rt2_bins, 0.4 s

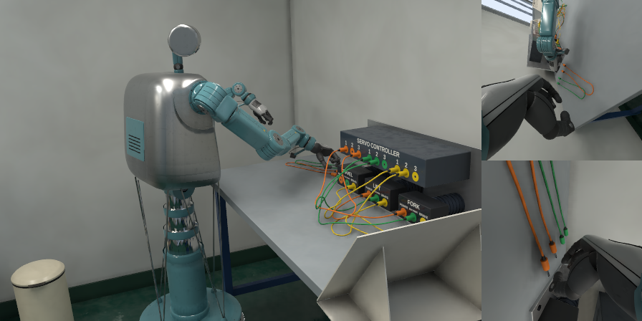R 635 -255 40, 4 -71 -70, 100 6 0, 12, tips 17 28 106, 17 66 108, 6 43 74. L 592 158 186, 50 0 -87, -1 100 0, 12, tips 18 -28 106, 17 -66 108, 7 -44 74. Base. Camera -778 -1724 653, 52 81 -26, 83 -55 -7

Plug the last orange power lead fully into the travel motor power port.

0 129 127 121 129 130 130 224 128 128 128 128 128 128 128 128 128 128 128 128 128 128 128 222 128 128 128 128 128 128 128 128 128 128 128 128
